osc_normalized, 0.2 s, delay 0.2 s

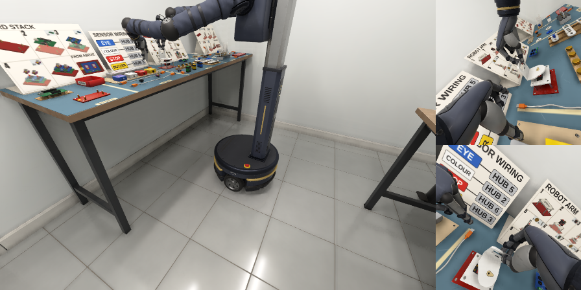R 690 91 978, -3 3 -100, 100 -2 -3, 0, tips 15 38 124, 25 52 125, 6 53 125, -10 43 55, -22 42 51. L 695 254 952, 14 -22 -97, -52 81 -26, 60, tips 15 3 125, 19 -98 126, 5 -45 89, -10 -41 66, -22 -39 60. Base. Camera -370 1202 1127, 39 -73 -55, -88 -48 2

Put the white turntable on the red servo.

[0.000, 0.000, 0.000, 0.000, 0.000, 0.000, 1.00, 0.000, 0.000, 0.000, 0.000, 0.000, 0.000, 0.000, 0.000, 0.000, 0.000, 0.000, 0.000, 0.000, 0.000, 0.000, -0.001, -0.007, -0.001, 0.000, 0.000, 0.000, -0.48, 0.000, 0.000, 0.000, 0.000, 0.000, 0.000, 0.000, -0.002, -0.028, 0.000, 0.000, 0.000, 0.000, 0.000, 0.000, 0.000, 0.000, 0.000]
